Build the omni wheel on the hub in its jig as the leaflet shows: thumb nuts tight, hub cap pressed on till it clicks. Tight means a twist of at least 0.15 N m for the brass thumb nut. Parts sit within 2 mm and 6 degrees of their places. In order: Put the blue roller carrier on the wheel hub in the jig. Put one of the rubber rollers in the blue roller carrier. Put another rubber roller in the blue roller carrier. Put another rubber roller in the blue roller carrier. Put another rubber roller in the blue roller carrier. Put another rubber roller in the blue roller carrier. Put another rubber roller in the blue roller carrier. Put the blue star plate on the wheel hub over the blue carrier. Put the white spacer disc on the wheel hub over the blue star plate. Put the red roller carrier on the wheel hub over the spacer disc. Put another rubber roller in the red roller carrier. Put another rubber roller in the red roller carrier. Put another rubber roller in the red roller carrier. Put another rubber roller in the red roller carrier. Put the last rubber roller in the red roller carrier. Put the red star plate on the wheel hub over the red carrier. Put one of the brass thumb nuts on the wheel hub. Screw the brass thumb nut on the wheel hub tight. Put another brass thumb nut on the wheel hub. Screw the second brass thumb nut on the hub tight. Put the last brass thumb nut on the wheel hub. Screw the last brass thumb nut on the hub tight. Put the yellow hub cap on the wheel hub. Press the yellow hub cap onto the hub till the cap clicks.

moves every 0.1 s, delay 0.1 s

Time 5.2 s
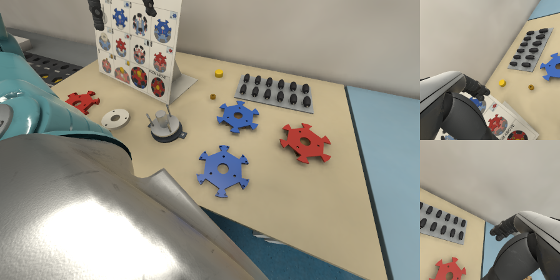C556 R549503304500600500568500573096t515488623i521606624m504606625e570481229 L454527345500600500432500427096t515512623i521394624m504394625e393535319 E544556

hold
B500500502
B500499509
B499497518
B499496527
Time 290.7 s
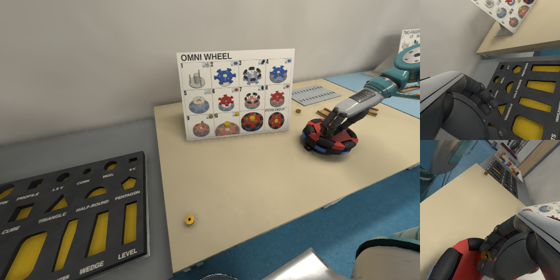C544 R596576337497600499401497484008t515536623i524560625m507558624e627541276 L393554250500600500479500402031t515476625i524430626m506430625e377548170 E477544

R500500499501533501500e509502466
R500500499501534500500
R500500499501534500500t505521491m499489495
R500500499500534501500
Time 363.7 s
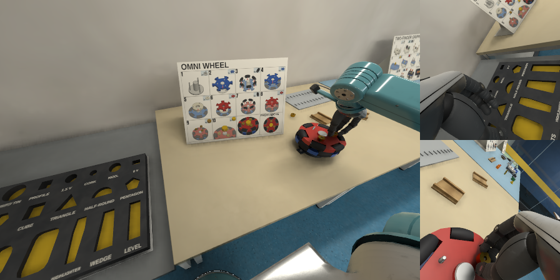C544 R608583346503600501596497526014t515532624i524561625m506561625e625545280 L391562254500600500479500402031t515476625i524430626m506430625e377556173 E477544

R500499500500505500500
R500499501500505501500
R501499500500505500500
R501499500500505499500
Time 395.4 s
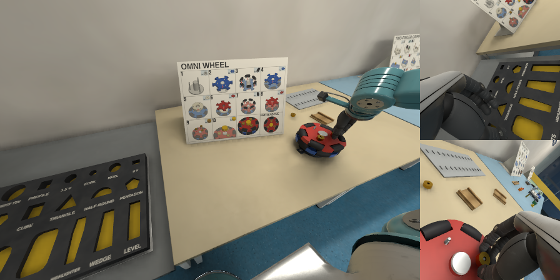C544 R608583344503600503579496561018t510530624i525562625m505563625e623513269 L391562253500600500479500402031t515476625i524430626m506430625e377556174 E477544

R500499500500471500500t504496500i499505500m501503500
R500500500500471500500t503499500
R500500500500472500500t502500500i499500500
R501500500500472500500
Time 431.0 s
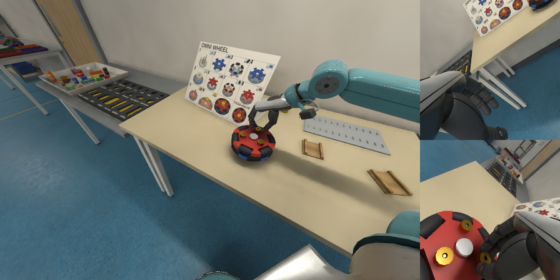C544 R541581347497600502427496568014t514532623i523561625m507561625e620539290 L391560252500600500479500402031t515476625i524430626m506430625e377555174 E477544

R499501499500549499500
R499500499501551500500t504510497m499494498
R499500499501553499500
R499500500501554499500e457466539
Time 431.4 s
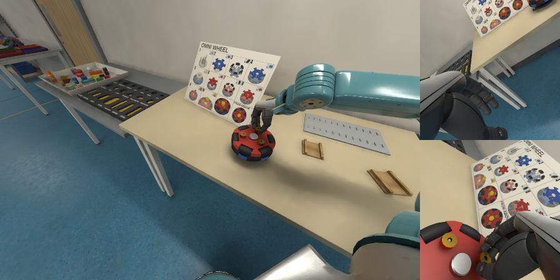C544 R540581347499600503480497598013t514533623i523561625m506561625e616534297 L391560252500600500479500402031t515476625i524430626m506430625e377555174 E477544

R499500500500554499500
R499500500500553499500e448468532
R499500500500553498500
R499500501500553498500
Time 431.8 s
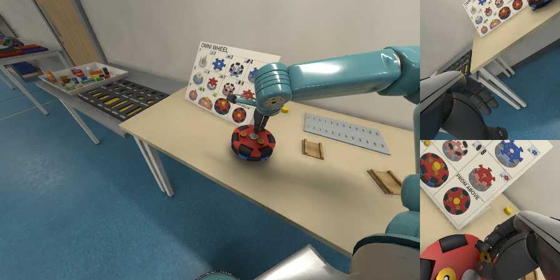C544 R540581347501600503561498579013t516533623i524562625m506560625e598522311 L392560252500600500479500402031t515476625i524430626m506430625e377555174 E477544

R499500501500554499500e455488518
R499500500500552499500t500510498i499494498
R499500500500544499500e468487507
R499500501500532499500e476485502
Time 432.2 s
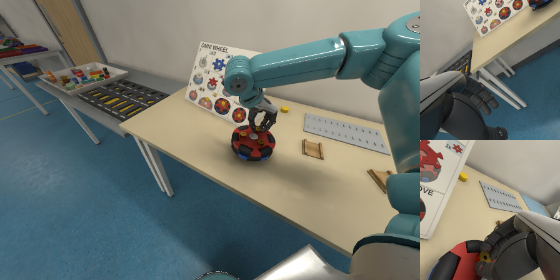C544 R540581348503600501599497516013t516533624i524562625m506560625e580517318 L391560253500600500479500402031t515476625i524430626m506430625e377555174 E477544

R500499500500518499500
R500500500
R500500500500501500500
hold
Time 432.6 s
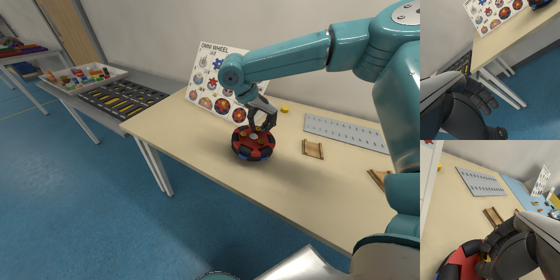C544 R540581348504600500600496494013t515533624i524562625m506560625e574514319 L391560253500600500479500402031t515476625i524430626m506430625e377555174 E477544

hold
Rt500505498i499497499m500497499
R500499500499497500500t500501500i500499500m500499500
R501497500499479500500t500499500i500501500m500501500
R501495499500459500500t500499500i500502500m500502500e519492490
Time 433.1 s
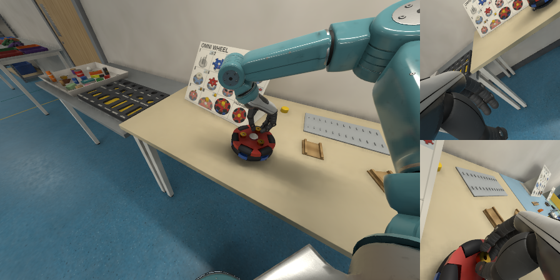C544 R540581348503600500600497495014t515532624i524562625m506560625e574514319 L391560253500600500479500402031t515476625i524430626m506430625e377555174 E477544

R501496499500449500500t500498500i500502500m500502500e528493486
R500498499500447500500t500498500i500503500m500503500e535499484
R500501500500447500500t500496500i500504500m500505500
R500500499500447500500e551525481
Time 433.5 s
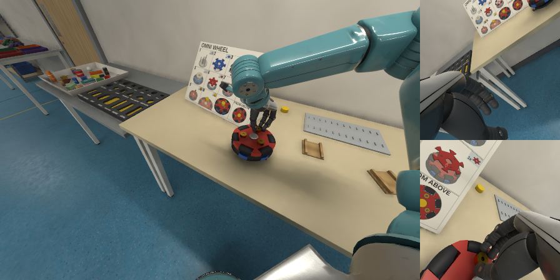C544 R540579347503600501582497557019t516530624i524564625m506563625e585511314 L392560252500600500479500402031t515476625i524430626m506430625e377555174 E477544

R501500499500447500500m501503500e555538477
R502500500500447501500
R501501500500447501500t500499500
R501501500500447500500
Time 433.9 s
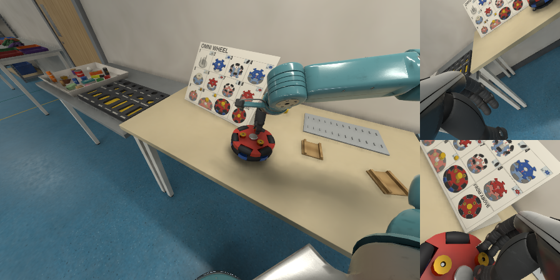C544 R540580348502600503529497596026t516527624i524567625m506567625e606525305 L391560253500600500479500402031t515476625i524430626m506430625e377556174 E477544

R501500500500448500500
R502500501499449501500
R501500502499451501500
R501500502499453501500
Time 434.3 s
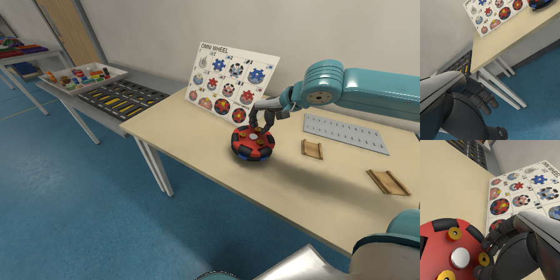C544 R540580347499600503447497585026t515526624i524568625m507568625e619537292 L391561253500600500479500402031t515476625i524430626m506430625e377556174 E477544

R501500501500454501500
R501500501500453501500
R500500501500451500500
R499500501500448500500
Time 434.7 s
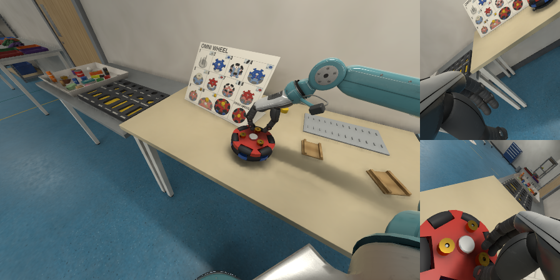C544 R541580348497600501406497534026t515526624i524568625m507568625e618537293 L391561253500600500479500402031t515476625i524430626m506430625e377556174 E477544

R499500501500446500500
R499500501500446501500e464486536
R499500501500447500500
R499500501500447500500
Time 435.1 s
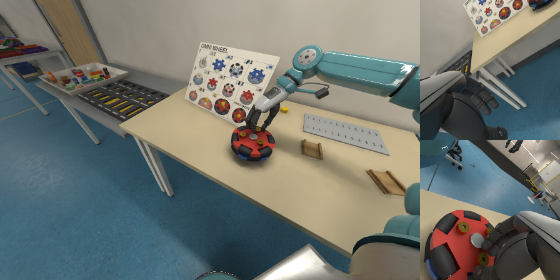C544 R541580348497600499405497469026t515526624i524568625m507568625e606532306 L391561253500600500479500402031t515476625i524430626m506430625e377556174 E477544

R499500500500446499500e454493530
R500500500500446499500
R500500500500446499500e457490519
R500500499500446499500
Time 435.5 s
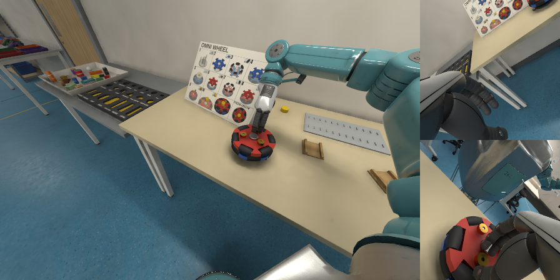C544 R541579348498600497461496408026t515526624i524568625m507568625e589528318 L392560252500600500479500402031t515476625i524430626m506430625e377555174 E477544

R500501500501451498500e470492509
R500504500501462498500e479492505
R500504501500475499500e486492502
R501502500500487499500
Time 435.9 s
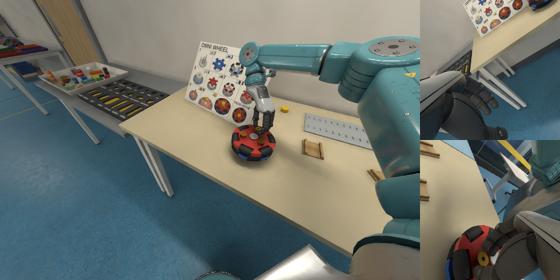C544 R540580348501600496527496404026t515526624i524568625m507568625e576525322 L392560252500600500479500402031t515476625i524430626m506430625e377555174 E477544

hold
R500501500
hold
Rt500502500i500498500m500497500
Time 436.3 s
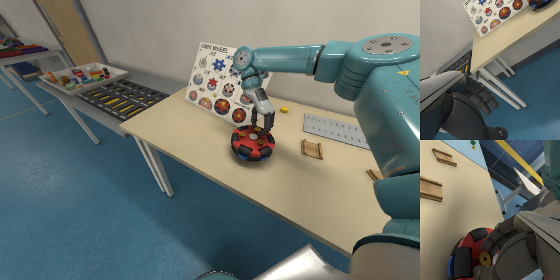C544 R540581348502600496538496408026t515526624i524568625m507568625e574525323 L391561253500600500479500402031t515476625i524430626m506430625e377556174 E477544

Rt500504500i500496500m500495500
Rt500504500i500496500m500495500
Rt500504500i500495500m500495500
Rt500504500i500496500
Rt500502499i500500499m500499499
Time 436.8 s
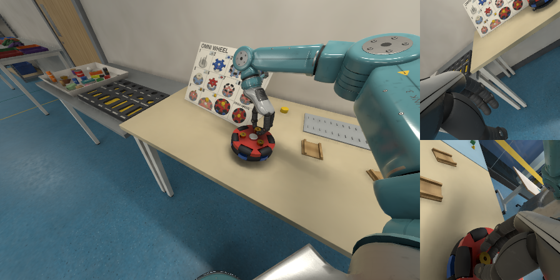C544 R540581348502600496538496407018t516529624i524563625m507562626e574525323 L391561253500600500479500402031t515476625i524430626m506430625e377556174 E477544

Rt500507498i499499499m500497498
Rt501511496i499496498m499495497
R500500500500503500500t501511497
R500500500500519501500t501511497i500495499m500494498
R500500500501539501500m500494498e518503495
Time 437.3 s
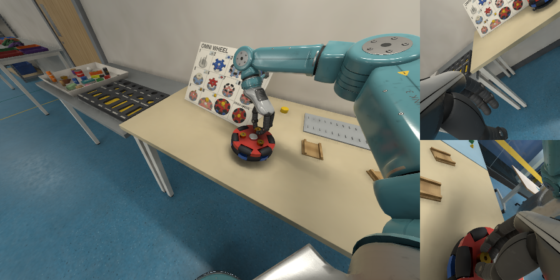C544 R540581348502600497534496406015t516532624i523561624m506561625e574525323 L391561253500600500479500402031t515476625i524430626m506430625e377556174 E477544

R500500500501550501500 Le499501501
R500499500500553500500e534502487
R500500500499553500500
R500499500500554501500
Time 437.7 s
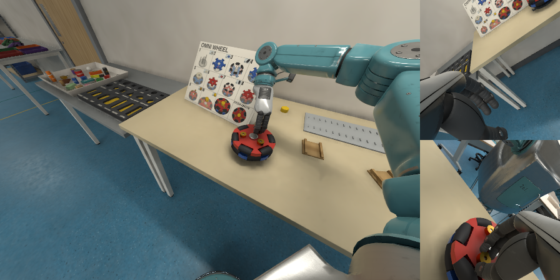C544 R540581348499600497465497406014t516532624i524561625m506561625e585526319 L392560252500600500479500402031t515476625i524430626m506430625e377555173 E477544

R501500499500554501500
R501500499500553501500
R501500499500553500500
R501499499500553501500
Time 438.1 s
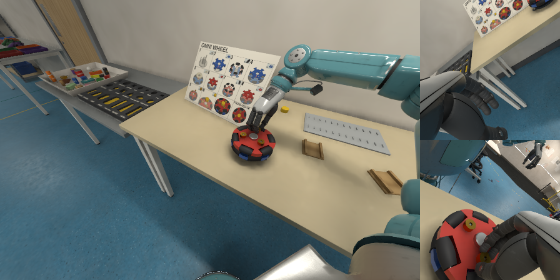C544 R541581348497600499410497457014t515532624i524560625m506561625e603529309 L392560252500600500479500402031t515476625i524430626m506430625e377555173 E477544

R500500499500552501500
R500500499500551501500
R500499499500549500500
R500499499500547500500
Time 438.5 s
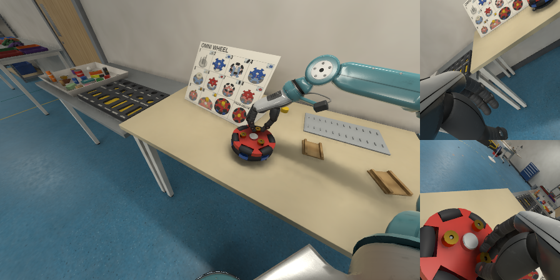C544 R541581348497600501405497530014t515532624i524560625m506561625e617536295 L391560252500600500479500402031t515476625i524430626m506430625e377555174 E477544

R499500499501547500500
R499500499501547500500
R499499499500547500500
R499499500500550500500
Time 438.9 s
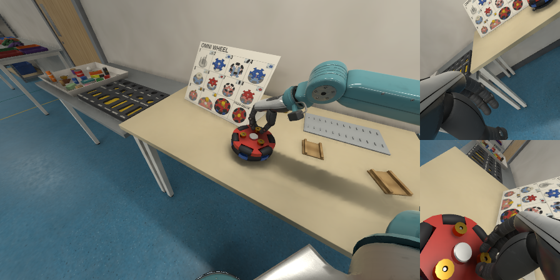C544 R540581347498600503444496583014t515532624i524560625m506561625e620538291 L391560252500600500479500402031t515476625i524430626m506430625e377555174 E477544

R499500500500553499500e475473530
R499499500501553499500
R499499500501553499500e456467538
R499500500500554499500
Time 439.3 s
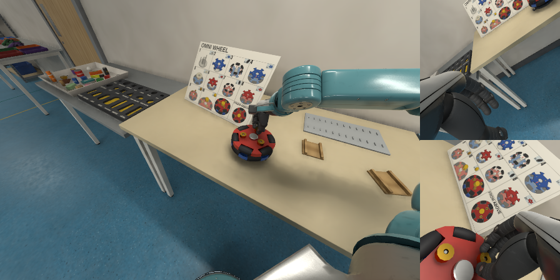C544 R540581348499600503505497600014t515532624i524560625m506562625e611530301 L391560253500600500479500402031t515476625i524430626m506430625e377555174 E477544

R499499500499554498500e447473532
R499499501499554498500
R500499501500554498500t503510497i499495498m500492497e453488522
R500499500500554499500e458485515
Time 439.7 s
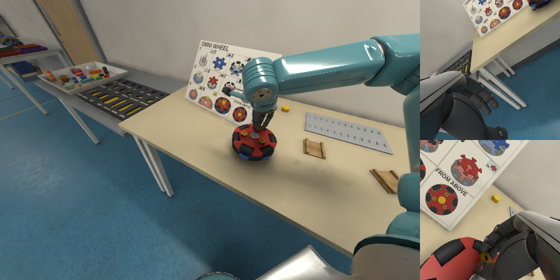C544 R540580347501600502579498561014t515532624i524560625m506562625e591518313 L392559252500600500479500402031t515476625i524430626m506430625e377555173 E477544

R500499500500550499500e463485510
R499499500499541498500e470488506
R499499500500528499500e480490502
R500499500500514500500
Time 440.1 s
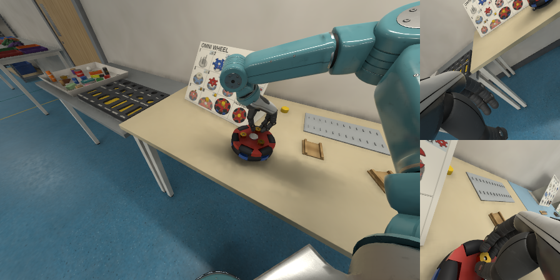C544 R540581348503600500600497501014t516532624i524560624m507561625e576515319 L392560252500600500479500402031t515476625i524430626m506430625e377555173 E477544

R500499500500505500500
Rt500507498i499496499m499495498
Rt500506498i499497499
hold
hold
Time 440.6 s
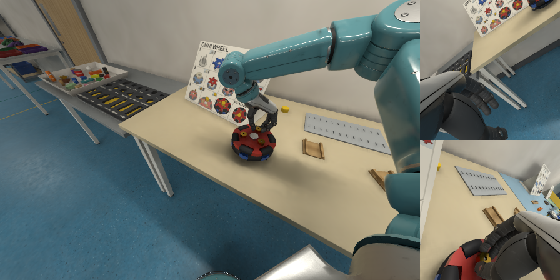C544 R540580348503600500600497493014t516532624i524561624m506561625e574513318 L392559252500600500479500402031t515476625i524430626m506430625e377555173 E477544

Rt500504499i499498499m500497499
R499498499499496499500t500501500i500499500m500499500
R500496499499478499500t500499500i500501500m500501500
R500494499500459500500t500499500i500501500m500502500e520491490
R500495499500449501500t500498500i500502500m500502500e530493486
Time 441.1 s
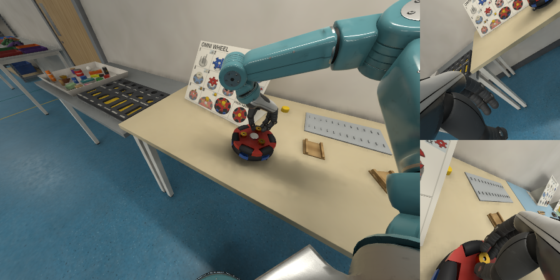C544 R540579347504600500599496513017t516530624i524562625m506562625e575512318 L392559252500600500479500402031t515476625i524430626m506430625e377555173 E477544

R500498499500447500500t500497500i500503500m500503500e536500485
R501501500500447500500i500504500m500505500
R501500499500447500500t499497501
R501501498500447501500i500503501e555536476
